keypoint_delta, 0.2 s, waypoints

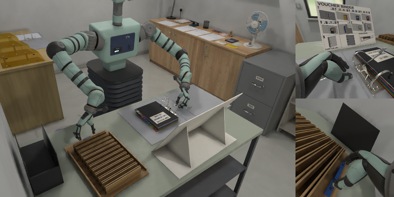R -280 757 860, 13 98 -16, -77 0 -63, 62, tips 13 2 104, 17 76 105, 3 77 105. L 210 766 1159, -57 71 -42, -59 0 81, 13, tips 13 -26 105, 18 -52 105, 4 -53 105. Base. Camera 1601, 2 53 85, 100 -3 0

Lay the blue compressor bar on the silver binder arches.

R501505501499500500499500500t500500500i500500500m500500500 L500500500497500504503500497t500500500i500500500m500500500 B500500500
